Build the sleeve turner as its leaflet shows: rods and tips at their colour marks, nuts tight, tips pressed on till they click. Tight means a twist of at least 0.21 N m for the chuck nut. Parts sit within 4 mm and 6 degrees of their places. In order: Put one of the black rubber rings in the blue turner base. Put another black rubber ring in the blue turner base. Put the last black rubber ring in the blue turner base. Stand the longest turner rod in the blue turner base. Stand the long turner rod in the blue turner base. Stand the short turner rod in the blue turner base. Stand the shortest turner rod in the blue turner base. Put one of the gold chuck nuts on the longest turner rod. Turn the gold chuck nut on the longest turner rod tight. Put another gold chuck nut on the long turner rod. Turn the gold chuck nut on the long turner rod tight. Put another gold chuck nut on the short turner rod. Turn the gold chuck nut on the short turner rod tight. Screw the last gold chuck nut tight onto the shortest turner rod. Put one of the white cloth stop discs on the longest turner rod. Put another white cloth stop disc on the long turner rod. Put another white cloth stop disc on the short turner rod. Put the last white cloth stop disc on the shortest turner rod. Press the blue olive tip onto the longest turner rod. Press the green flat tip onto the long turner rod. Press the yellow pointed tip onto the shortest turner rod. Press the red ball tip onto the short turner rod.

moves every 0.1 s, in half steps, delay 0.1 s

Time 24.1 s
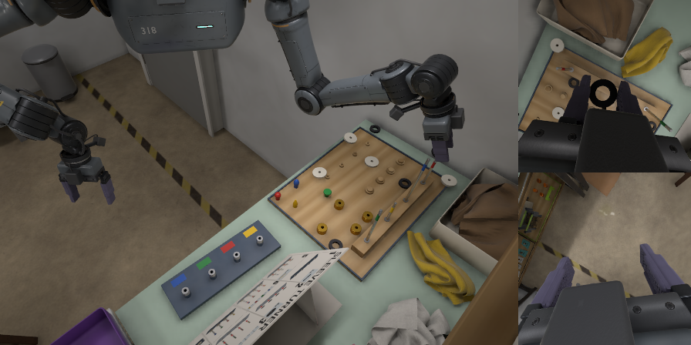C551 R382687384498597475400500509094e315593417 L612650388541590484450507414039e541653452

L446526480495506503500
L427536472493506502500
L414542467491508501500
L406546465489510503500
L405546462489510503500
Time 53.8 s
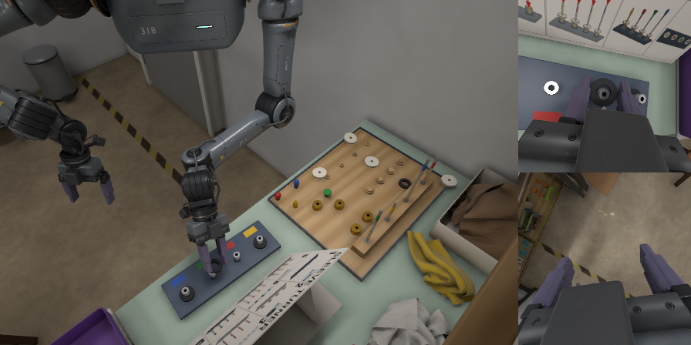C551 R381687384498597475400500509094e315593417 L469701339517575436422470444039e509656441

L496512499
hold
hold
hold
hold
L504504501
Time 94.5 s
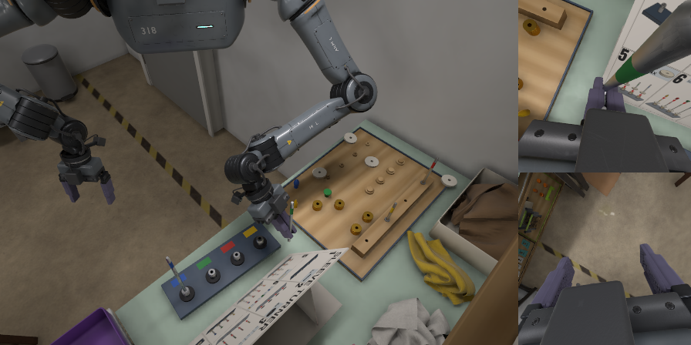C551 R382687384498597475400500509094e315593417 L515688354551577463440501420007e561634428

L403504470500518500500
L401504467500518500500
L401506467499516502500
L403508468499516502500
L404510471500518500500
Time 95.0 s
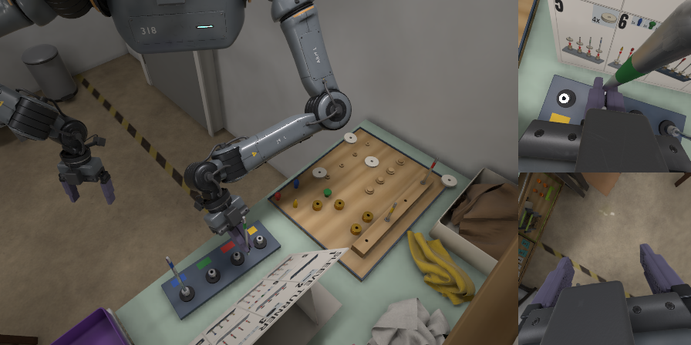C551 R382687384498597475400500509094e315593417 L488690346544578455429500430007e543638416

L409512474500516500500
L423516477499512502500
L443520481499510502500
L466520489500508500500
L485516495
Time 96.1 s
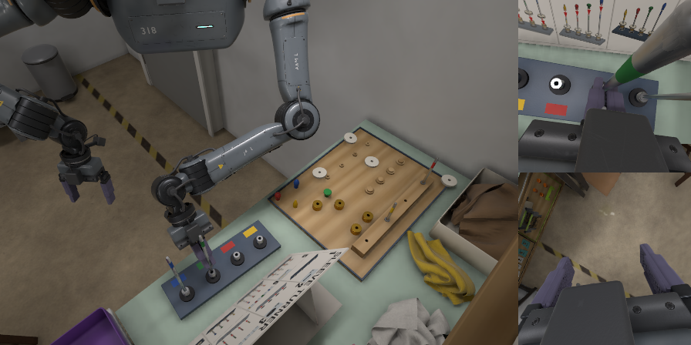C551 R382687384498597475400500509094e315593417 L466696339538578450420500440007e523640410

L501510498
L500510500
L498510499
L498510499
L500510500
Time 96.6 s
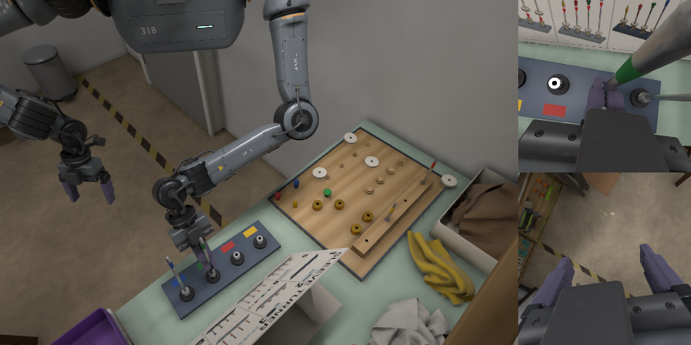C551 R382687384498597475400500509094e315593417 L466699339538578450420500440007e522640411

L500510500
L500510500
L500510500
L500510500
L500512500
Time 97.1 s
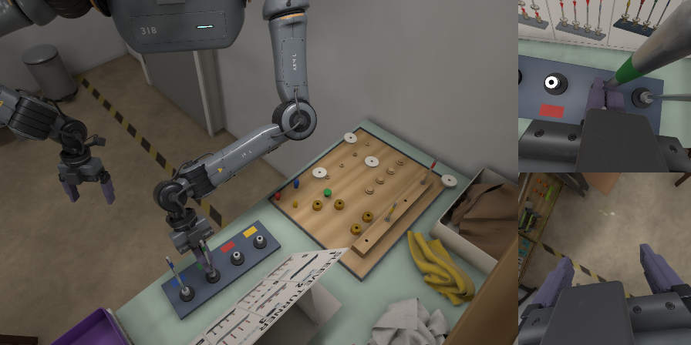C551 R382687384498597475400500509094e315593417 L466701339538578450420500440007e521641411

L500512500
L499510502
L499508502
hold
hold
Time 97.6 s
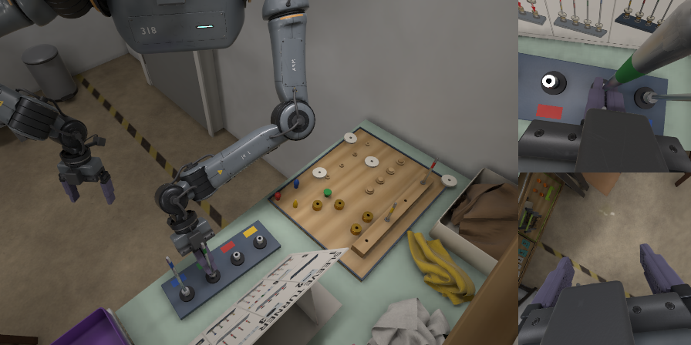C551 R382687384498597475400500509094e315593417 L466704339538577450420500440007e520641412

hold
L500500500500500500515
hold
hold
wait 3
L497496501
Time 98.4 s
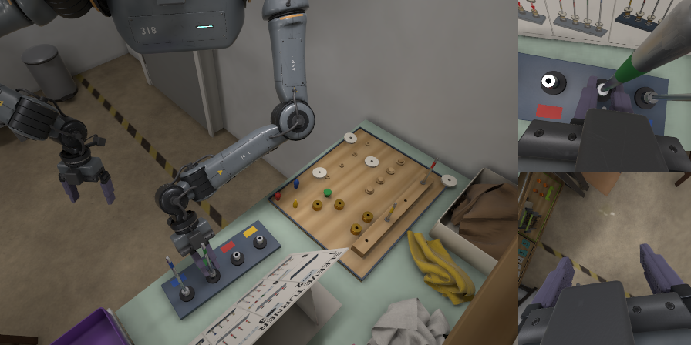C551 R382687384498597475400500509094e315593417 L466704339538578450420500440022e520641412

L493492508
L487482519
L480470529
L482464536
L494466536500496500500
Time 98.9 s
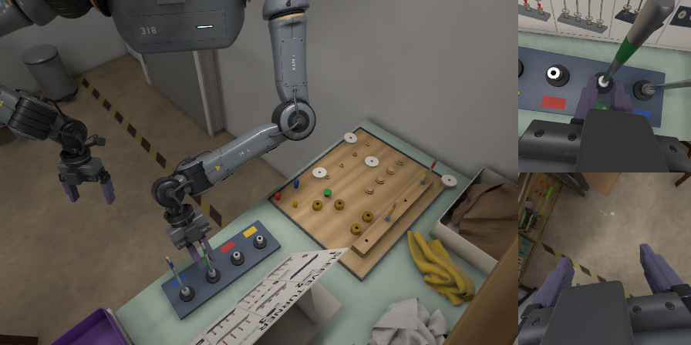C551 R382687384498597475400500509094e315593417 L463700343538578450420500440022e521641411

L518472533500492500500
L544482533500488500500
L569490533500486500500
L585492535501482498500
L596494536503480499500
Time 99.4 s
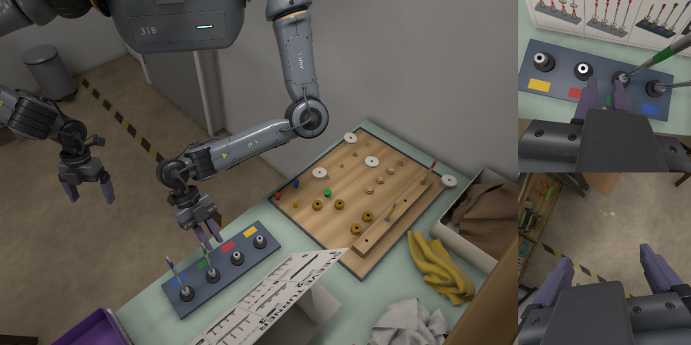C551 R382687384498597475400500509094e315593417 L471694352541578452425499434022e531639411

L597494538500480500500
L600494541500480500500
L603494540500480500500
L601496538501480498500
L599498537501480498500
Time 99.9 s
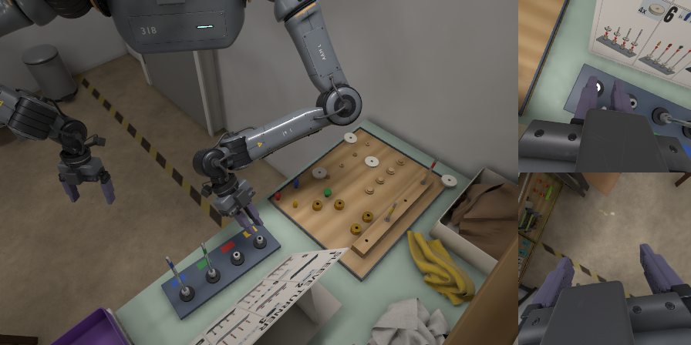C551 R382687384498597475400500509094e314593417 L498692363549578461439500421022e552635419

L599498539500480500500
L600498541500480500500
L600498541501480498500
L599498539501480498500
L599496539500480500504
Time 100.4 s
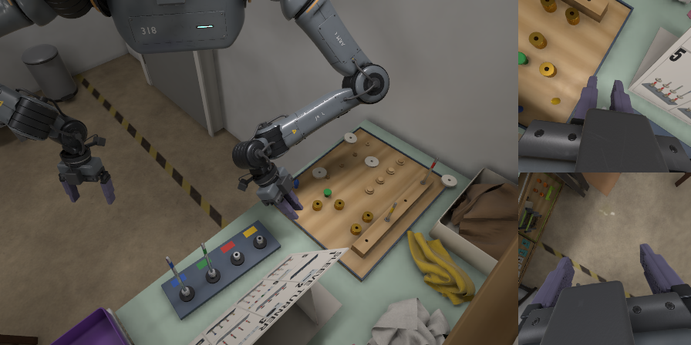C551 R382687384498597475400500509094e315593417 L526691374556578472455500411022e570629433

L601496540500480500500
L601496540500480500500
L599496539500480500500
L599494539501480498504
L601494538501480498497
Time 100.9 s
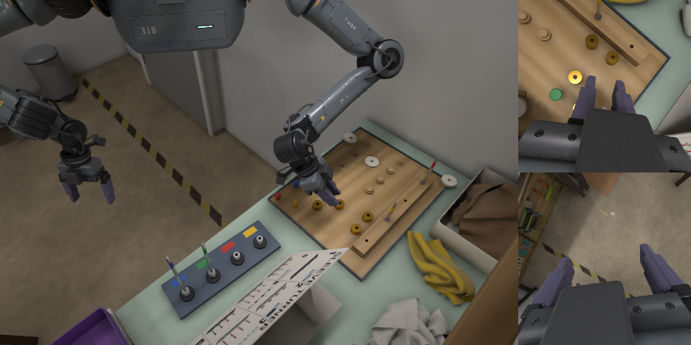C551 R382687384498597475400500509094e315593417 L551690383560578482471500404026e581622450

L601494538501480498500
L599494539501480498500
L597496536498480499508
L597498536498480499500e476528568
L599500537501480498500e458544577
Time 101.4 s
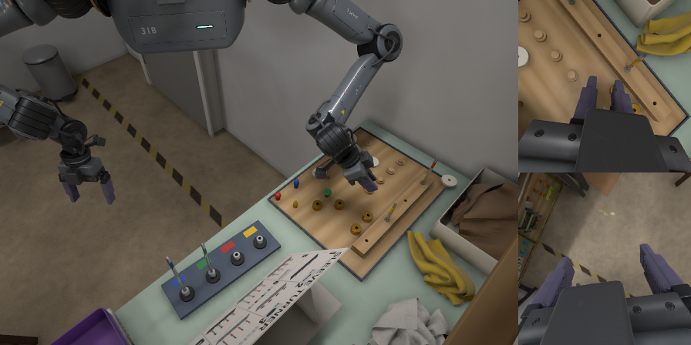C551 R382687384498597475400500509094e315593417 L582688395562578494491500400023e583621465

L598502541503480499500e446548567
L597504538501480498500
L592506535499478497500
L580514533500480500500
L563520527500482500500
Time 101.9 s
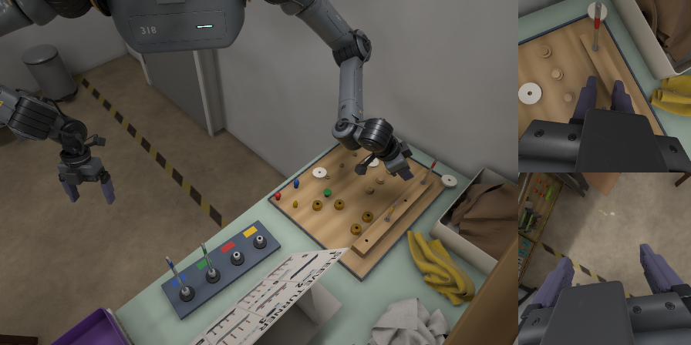C551 R382687384498597475400500509094e315592417 L609689405562578507511500401024e568635481

L540524520501486498500
L520522509501492498500
L506518502500496500500
hold
hold
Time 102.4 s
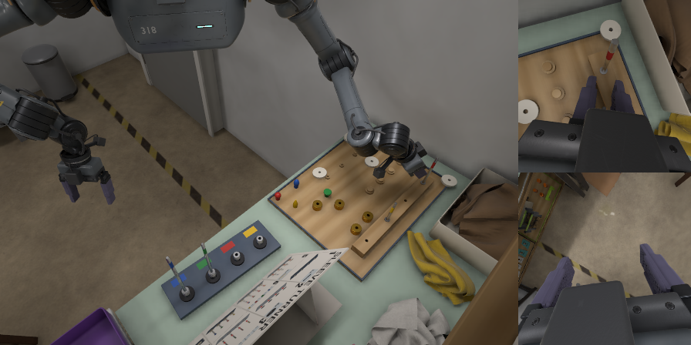C551 R382687384498597475400500509094e315592417 L619694410561578514522501403024e559643479

hold
hold
L506506500
L514514502
L521528507
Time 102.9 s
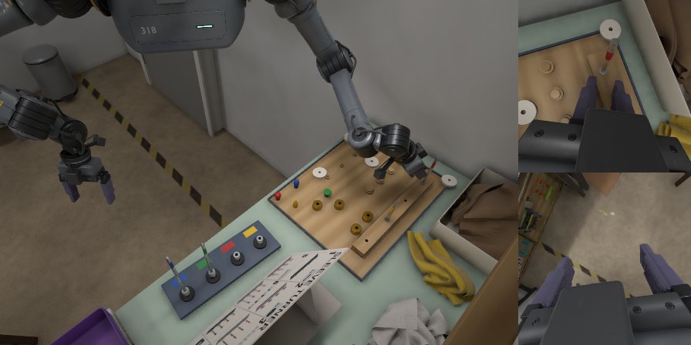C551 R382687384498597475400500509094e315592417 L620694410561578514522500403024e558643478

L530542510
L535548509
L533544509
L525532506
L516520503
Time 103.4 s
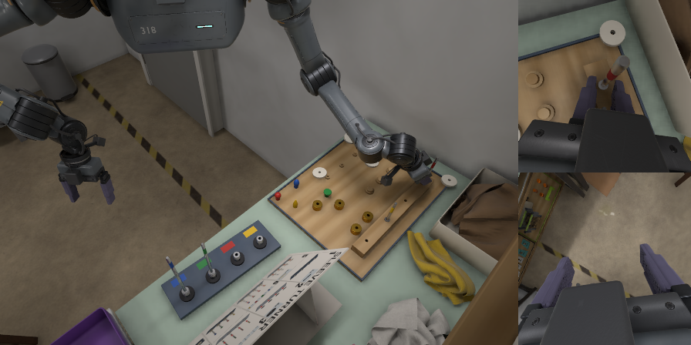C551 R382687384498597475400500509094e315592417 L629706412561578515523501403024e546651473

L508508501
hold
hold
L500500500500500500476
hold
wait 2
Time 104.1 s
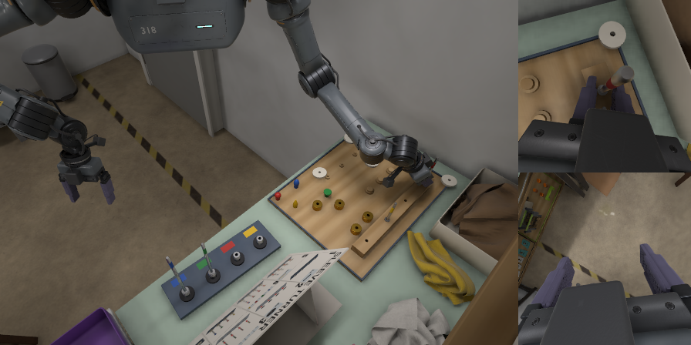C551 R382687384498597475400500509094e315592417 L630708412561578514522500403024e544652471

hold
hold
hold
hold
L500492500
L500480500
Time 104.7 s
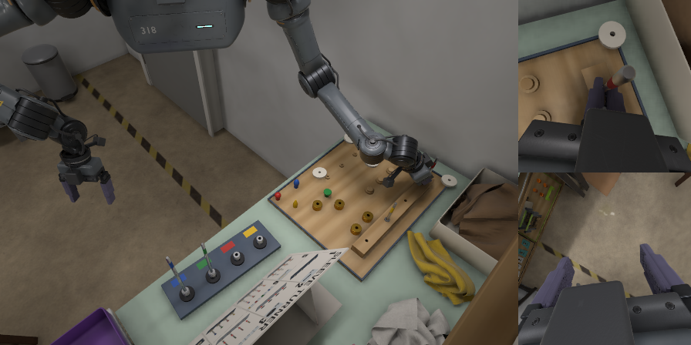C551 R382687384498597475400500509094e315592417 L630707412561578514522500403007e544652471

L500458500
L499442497
L488438492500504500500
L473442487500508500500
L451452477500512500500
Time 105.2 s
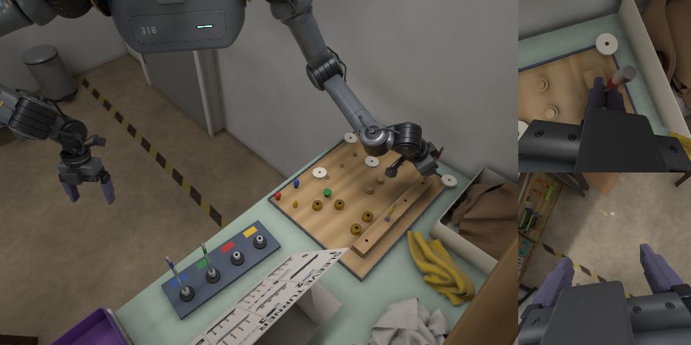C551 R382687384498597475400500509094e315592417 L628694411562578513520500402007e550648476

L433460467500516500500
L421462464500518500500
L417464464502520501500
L411468462502522501500
L406474458499522502500
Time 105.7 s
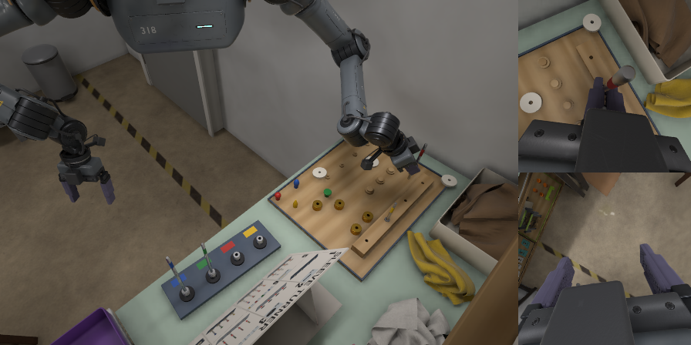C551 R382687384498597475400500509094e315592417 L608683402564577502503500400007e569634482

L401484457499522502500
L397492455499522502500
L399496456499522502500
L401498457499522502500
L401502457500522500500
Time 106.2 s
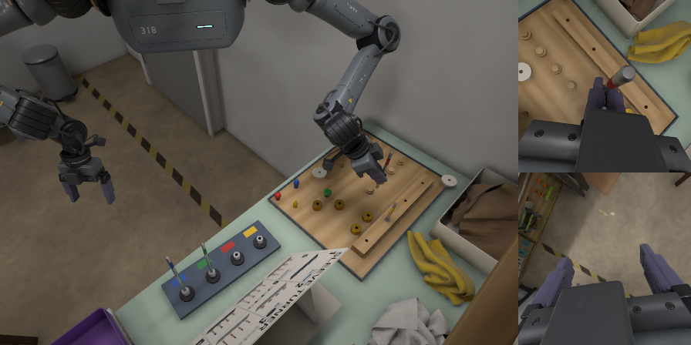C551 R382687384498597475400500509094e315592417 L583680392563577490484500401007e584619471

L399506454500524500500
L400510452499524502500
L399514454499522502500
L399514454499522502500
L399512454499522502500
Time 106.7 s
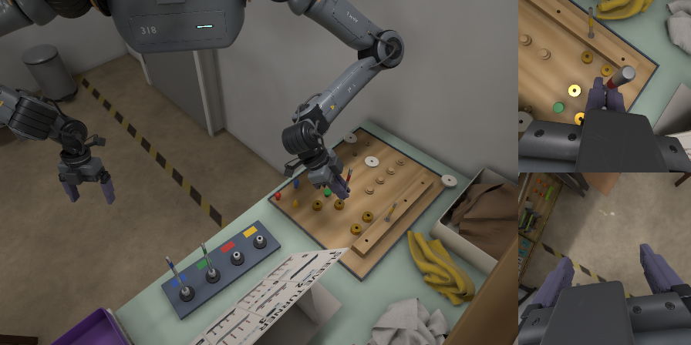C551 R382687384498597475400500509094e315593417 L554682380559577476462501407007e582621456

L398512458499522502500
L400512459499522502500
L402510459502522501500
L402508459502522501500
L399508456499522502500
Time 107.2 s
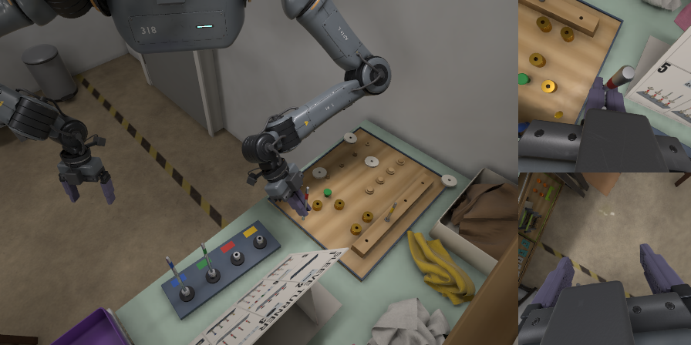C551 R382687384498597475400500509094e315593417 L529685370553578466446501416007e572630440

L399510456499522502500
L399512460500522500500
L399514462500522500500
L403516462499522502500
L409516462499520502500
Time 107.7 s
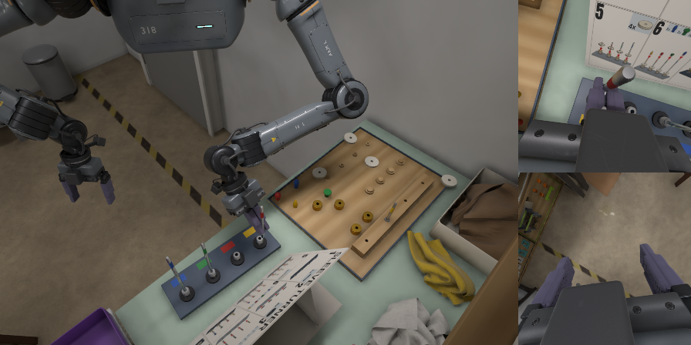C551 R382687384498597475400500509094e315593417 L498689357544578455428501431007e555636425

L425518467500516500500
L443522475500512500500
L468522487499508502500
L487520496
L498514499500502500500
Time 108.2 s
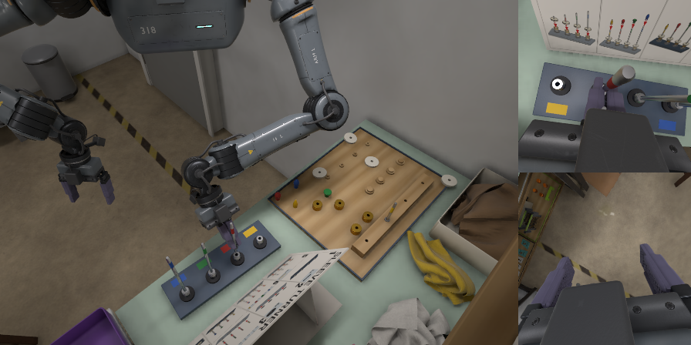C551 R382687384498597475400500509094e315592417 L482694351538578450420500439007e542639417

hold
hold
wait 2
L500504500
L502508501
L502512501
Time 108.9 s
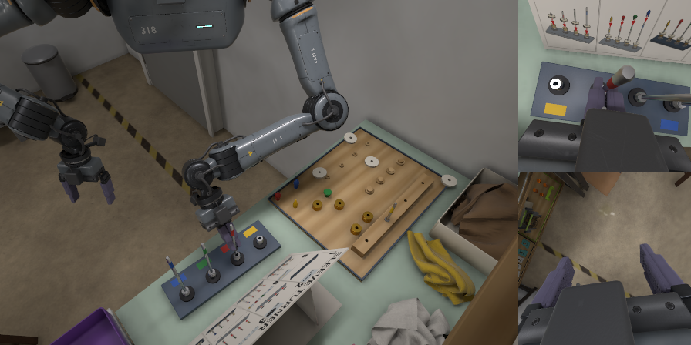C551 R382687384498597475400500509094e315592417 L482696351538578450420500440007e542639417

L502512501
L500510500
L500510500
L500510500
L500510500
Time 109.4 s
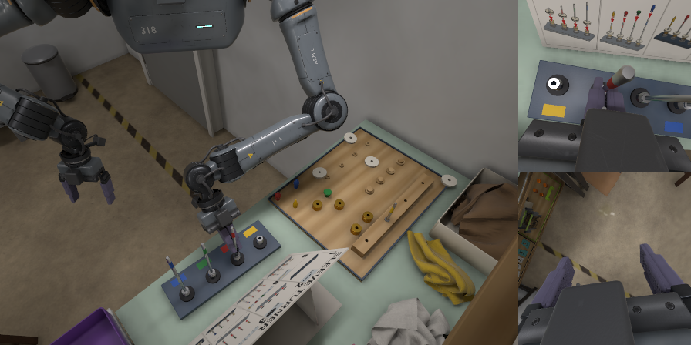C551 R382687384498597475400500509094e315592417 L482699351538578450420500440007e541639417

L500510500
L500510500
L500510500
L500510500
L500510500
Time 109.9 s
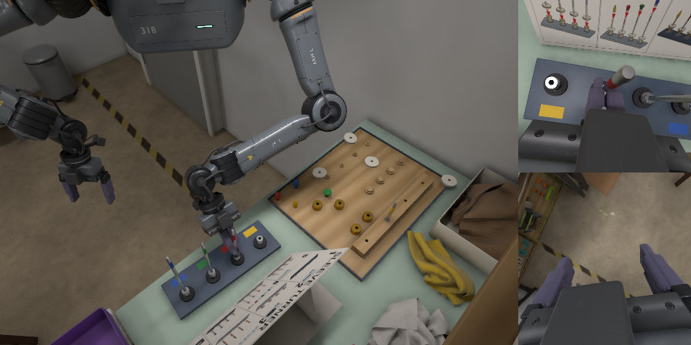C551 R382687384498597475400500509094e315592417 L482702351538578450420500440007e541640417

L500510500
L500510500
hold
hold
L500500500500500500515
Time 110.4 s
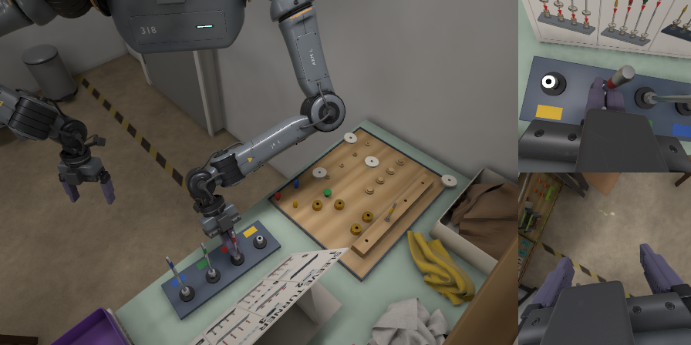C551 R382687384498597475400500509094e315592417 L482704351538578450420500440007e540640417

hold
hold
hold
L499500502
L496494505
L492488512
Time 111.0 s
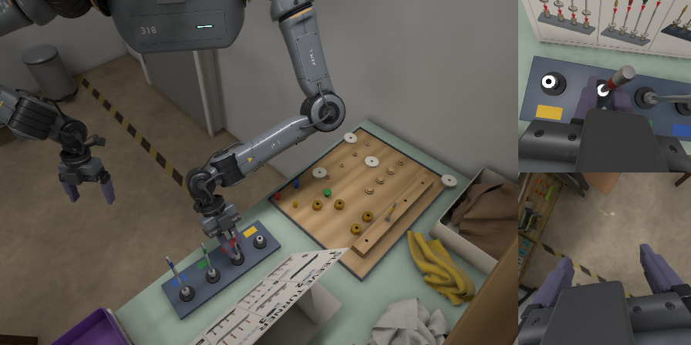C551 R382687384498597475400500509094e315592417 L482704351538578450420500440022e540640417

L484476522
L474464534
L486464537500496500500
L505470535500492500500
L536482531500488500500
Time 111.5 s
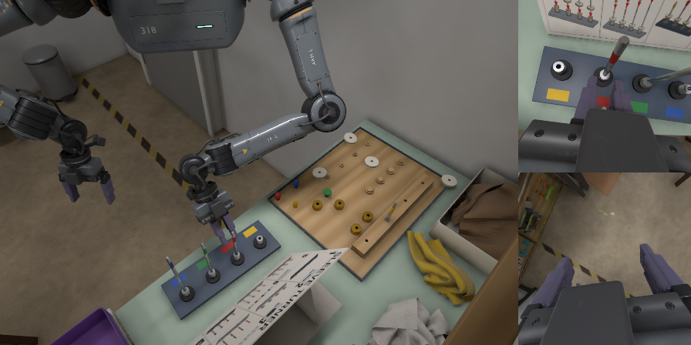C551 R382687384498597475400500509094e315592417 L478698357538578450420500440022e541639417

L563492525500484500500
L586498526500478500500
L600500529500474500500
L608500531501472498500
L610498530501472498500
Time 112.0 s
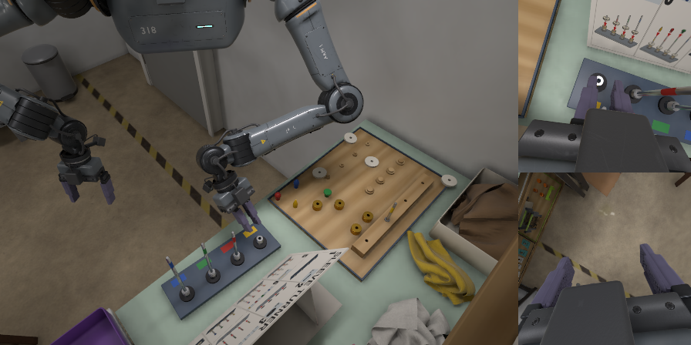C551 R382687384498597475400500509094e315592417 L497695366546578457432500426022e554637423

L608498529500472500500
L608500531500472500504
L608500529500472500500
L608500525501472498500
L608498519501472498500
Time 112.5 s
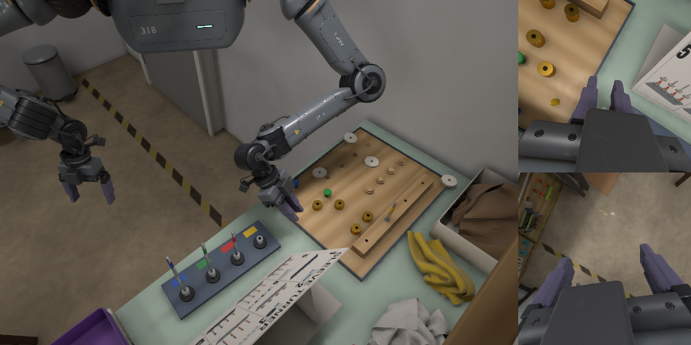C551 R382687384498597475400500509094e315592417 L524694373555578470452500412022e569632438

L607498514500472500505
L609500515500472500505
L613500514501472498505
L611498509501472498500
L603498507498474499497
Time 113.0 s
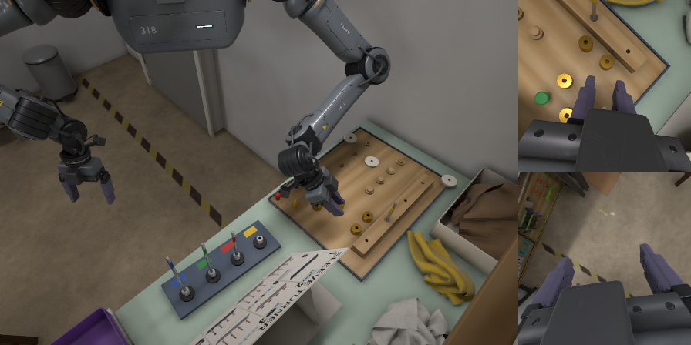C551 R382687384498597475400500509094e315592417 L554694378561578486478500403027e575630453

L585500503498478499500
L569500502501482498500
L547500499501488498500
L530500497500492500500
L515500499
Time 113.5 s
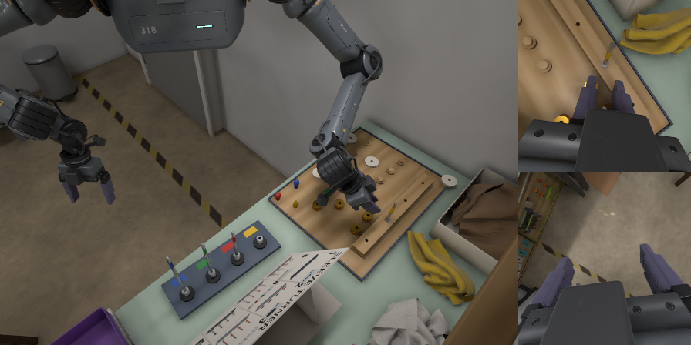C551 R382687384498597475400500509094e315592417 L580694379563578500499500400024e572634459

hold
hold
L504508499
L513518498
L525530500
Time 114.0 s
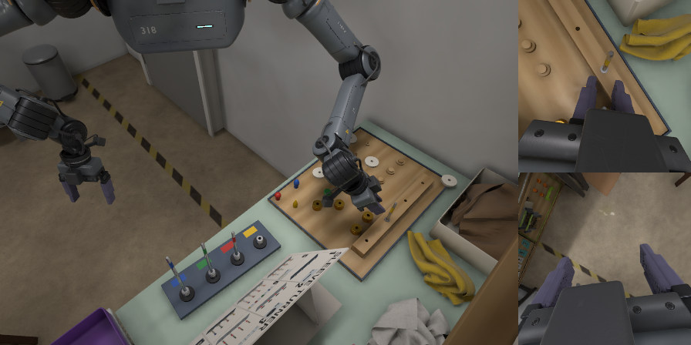C551 R382687384498597475400500509094e315592417 L582694379563578501501500400024e571635460

L536540499499500497500
L538546500
L536544499
L527532501500500500500
L515520499
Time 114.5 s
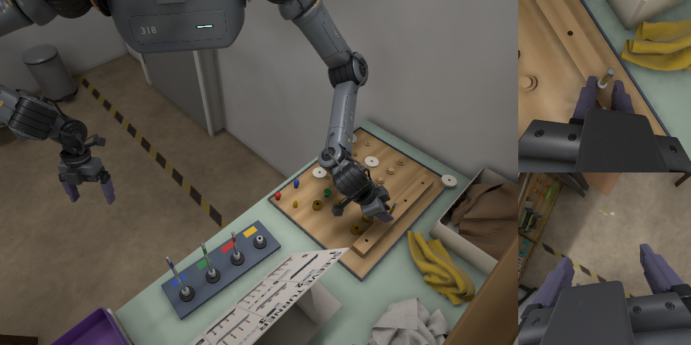C551 R382687384498597475400500509094e315592417 L591705378563577501501500400024e564641462

L507508498
hold
hold
L500500500500500500476
hold
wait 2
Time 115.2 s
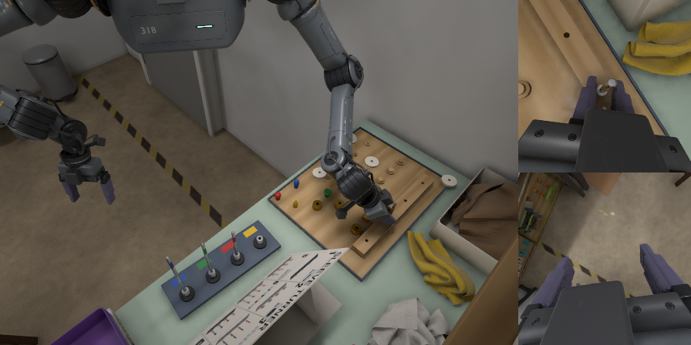C551 R382687384498597475400500509094e315592417 L593708378563577501501500400024e562643462

hold
hold
hold
hold
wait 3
L501488498
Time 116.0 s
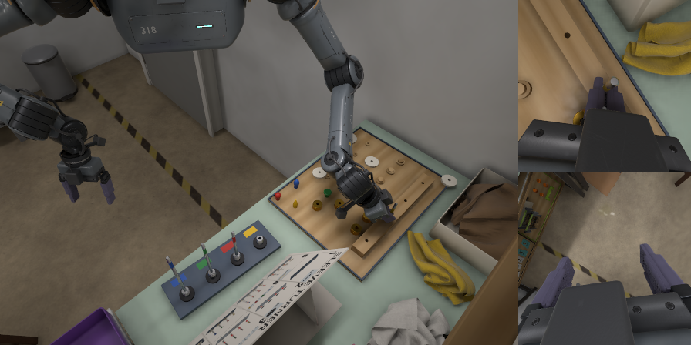C551 R382687384498597475400500509094e315592417 L593708379563577501502500400007e562642462

L501476498
L499456497
L494442498
L480444496500506500500
L464458494500510500500
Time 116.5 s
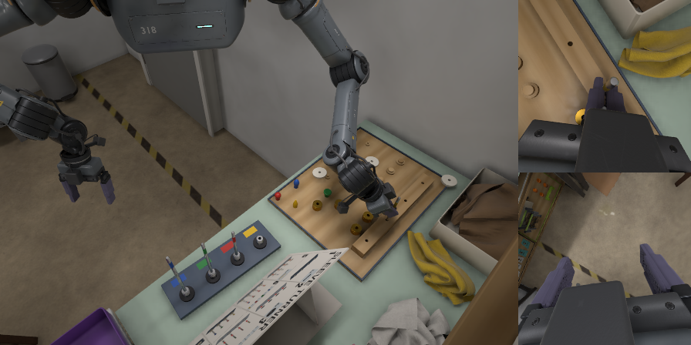C551 R382687384498597475400500509094e315592417 L593699378563577501501500400007e567639462

L442476491500516500500
L424488488500522500500
L406496484500526500500
L396498483502530501500
L391498481501532503500
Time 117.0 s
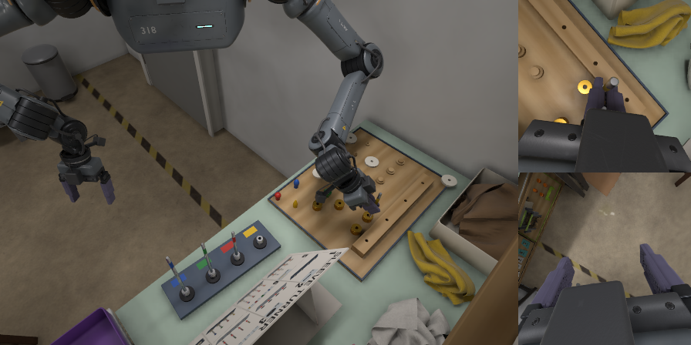C551 R382687384498597475400500509094e315592417 L575692376563577490484500401007e574632460

L391498479499532502500
L388500482500532500500
L388500482500532500500
L387500479501532503500
L387500479501532503500
